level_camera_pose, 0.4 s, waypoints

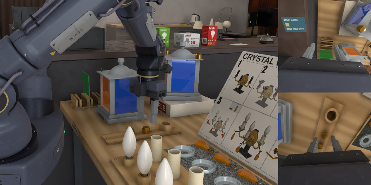R 31 320 912, 0 100 0, 74 0 -67, 42. L 12 100 1357, 0 100 0, 40 0 -92, 60. Base. Camera 382, 0 26 97, 100 -2 0
R508580478500600500574500433042 L503525589500600500540500408060 B500500500

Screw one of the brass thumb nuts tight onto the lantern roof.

R507590478500600500574500433042
